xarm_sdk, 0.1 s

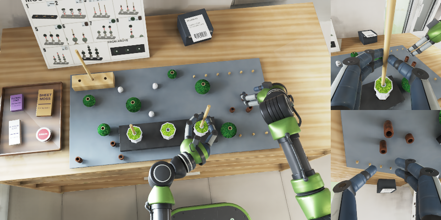R 598 -155 105, 44 24 -86, -47 88 0, 34, tips 0 -26 145, 12 25 147, -12 25 147. L 495 43 185, 89 -41 -20, -42 -91 -1, 5, tips 0 11 145, 12 -11 146, -12 -11 147. Camera 230 193 1082, 33 -3 -94, -11 -99 -1
right.set_servo_cartesian([598.2, -154.8, 104.5, 179.8, 30.1, -152.2])
right.set_gripper_position(232)
right.move_thumb(0.0, -26.4, 145.4)
right.move_index(11.5, 25.2, 146.9)
right.move_middle(-11.5, 25.1, 146.7)
left.set_servo_cartesian([494.9, 43.4, 184.7, -177.1, -78.7, -27.9])
left.set_gripper_position(34)
left.move_thumb(0.0, 11.0, 145.3)
left.move_index(11.5, -10.9, 146.2)
left.move_middle(-11.5, -11.4, 146.7)

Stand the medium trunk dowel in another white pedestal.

right.set_servo_cartesian([598.0, -154.5, 104.7, 179.8, 30.1, -152.2])
right.set_gripper_position(234)
right.move_thumb(0.0, -26.5, 145.3)
right.move_index(11.5, 25.3, 146.8)
right.move_middle(-11.5, 25.4, 146.7)
left.set_servo_cartesian([494.9, 43.6, 181.1, -177.1, -78.7, -27.8])
left.set_gripper_position(0)
left.move_thumb(0.0, 3.8, 142.4)
left.move_index(11.5, -4.3, 143.5)
left.move_middle(-11.5, -4.7, 144.2)
